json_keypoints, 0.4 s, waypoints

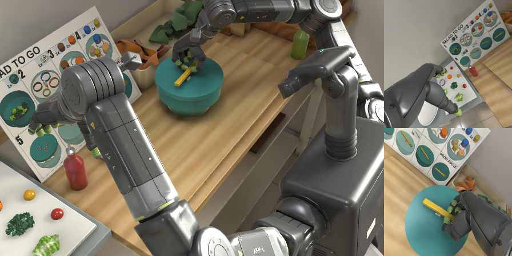R 569 -98 132, -19 3 -98, 97 14 -18, 3, tips 18 33 106, 18 58 108, 6 45 63, -10 43 56, -22 42 51. L 471 399 333, 0 0 -100, -100 0 0, 96, tips 15 12 123, 21 -106 124, 4 -106 125, -13 -107 122, -28 -104 102. Base. Camera -46 742 962, 41 -57 -71, -80 -60 2
{"right": {"points": [591.5, -100.8, 250.0, 557.6, -99.2, 134.3, 580.0, -95.9, 130.1], "thumb": [17.8, 33.5, 106.4], "index": [18.3, 58.1, 107.9], "middle": [6.4, 45.0, 62.7], "ring": [-10.1, 43.4, 55.8], "little": [-21.8, 41.7, 51.0]}, "left": {"points": [471.0, 399.3, 453.2, 412.8, 399.0, 333.3, 528.8, 399.1, 333.1], "thumb": [15.0, 12.0, 123.1], "index": [21.1, -105.6, 124.2], "middle": [4.0, -106.2, 125.3], "ring": [-12.6, -106.9, 121.5], "little": [-28.2, -104.4, 102.2]}, "base": [0.0, 0.0, 0.000]}

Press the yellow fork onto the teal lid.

{"right": {"points": [597.2, -100.6, 243.3, 562.3, -98.4, 128.1, 581.6, -95.5, 124.1], "thumb": [17.9, 38.0, 103.9], "index": [19.1, 52.5, 105.0], "middle": [6.4, 44.2, 63.2], "ring": [-10.5, 43.0, 55.6], "little": [-21.4, 41.7, 51.0]}, "left": {"points": [470.2, 399.1, 453.6, 412.2, 398.8, 333.6, 528.2, 398.9, 333.6]}, "base": [-0.1, -0.2, 0.000]}
